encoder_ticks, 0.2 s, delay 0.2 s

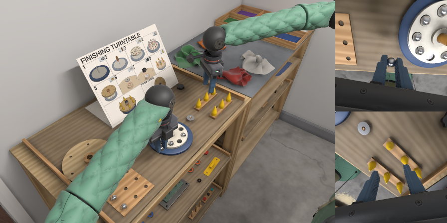R joints 101 37 -101 107 97 -84 0, 740 -89 134, 0 0 -100, 93 -36 0, 48. L joints 73 56 -72 125 -96 98 -110, 628 236 87, 0 0 -100, 5 -100 0, 17. Torso joints 629. Camera 162 564 761, 59 -45 -67, -61 -80 0
3197,2472,904,3270,3147,1097,2047,48,2876,2689,1230,3469,954,3168,792,17,629

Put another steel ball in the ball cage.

3197,2472,904,3271,3146,1097,2048,48,2904,2566,1213,3402,948,3187,846,0,630
